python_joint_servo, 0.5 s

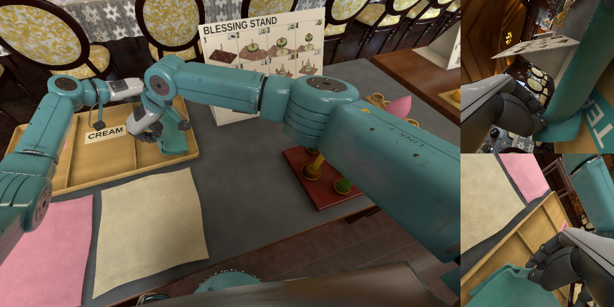R joints 86 -7 -84 58 82 -54 -43, 542 155 81, 31 -4 -95, -15 98 -9, 0, tips 13 41 123, 24 52 125, 4 58 125. L joints 61 19 -23 47 87 -56 -95, 718 188 81, 55 -24 -80, -22 89 -41, 0, tips 15 -40 124, 21 -53 126, 4 -50 125. Torso joints 264. Base. Head -8 55. Camera 157 -10 507, 57 -8 -82, -14 -99 0
right.servo_j([1.494, -0.119, -1.475, 1.016, 1.423, -0.941, -0.753])
right.gripper.move(0.000)
right.move_thumb(0.013, 0.041, 0.123)
right.move_index(0.024, 0.052, 0.125)
right.move_middle(0.004, 0.058, 0.125)
left.servo_j([1.066, 0.339, -0.399, 0.827, 1.524, -0.970, -1.652])
left.gripper.move(0.000)
left.move_thumb(0.015, -0.040, 0.124)
left.move_index(0.021, -0.053, 0.126)
left.move_middle(0.004, -0.050, 0.125)
torso.move(0.264)
base.move(0.000, 0.000, 0.000)
head.move(-0.139, 0.961)

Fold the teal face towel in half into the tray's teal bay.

right.servo_j([1.440, -0.197, -1.497, 0.907, 1.391, -0.893, -0.787])
right.move_thumb(0.018, 0.066, 0.112)
right.move_index(0.019, 0.035, 0.117)
right.move_middle(0.005, 0.049, 0.121)
left.servo_j([1.056, 0.326, -0.357, 0.705, 1.570, -0.982, -1.804])
left.move_thumb(0.018, -0.066, 0.111)
left.move_index(0.019, -0.034, 0.117)
left.move_middle(0.005, -0.042, 0.120)
